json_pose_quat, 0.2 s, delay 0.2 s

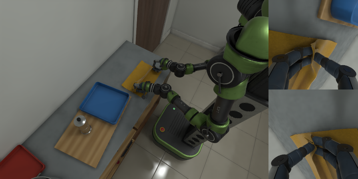R 455 -77 29, 67 0 -74, -71 31 -63, 0, tips 0 -5 142, 12 6 144, -12 7 145. L 464 172 30, 67 -1 -74, 71 31 64, 0, tips 0 7 143, 12 -8 144, -12 -9 145. Base. Camera 184 694 978, 26 -45 -85, -84 -55 4
{"right": {"position": [0.455, -0.077, 0.029], "rotation": [0.291, -0.548, 0.756, -0.209], "gripper": 0.000, "thumb": [0.000, -0.005, 0.142], "index": [0.012, 0.006, 0.144], "middle": [-0.012, 0.007, 0.145]}, "left": {"position": [0.464, 0.172, 0.030], "rotation": [0.294, 0.550, 0.753, 0.209], "gripper": 0.000, "thumb": [0.000, 0.007, 0.143], "index": [0.012, -0.008, 0.144], "middle": [-0.012, -0.009, 0.145]}, "base": [0.000, 0.000, 0.000]}

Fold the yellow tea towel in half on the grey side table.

{"right": {"position": [0.455, -0.080, 0.029], "rotation": [0.289, -0.548, 0.757, -0.210], "thumb": [0.000, -0.012, 0.144], "index": [0.012, 0.012, 0.145], "middle": [-0.012, 0.012, 0.146]}, "left": {"position": [0.464, 0.174, 0.030], "rotation": [0.292, 0.549, 0.754, 0.210], "thumb": [0.000, 0.012, 0.144], "index": [0.012, -0.013, 0.145], "middle": [-0.012, -0.012, 0.146]}}
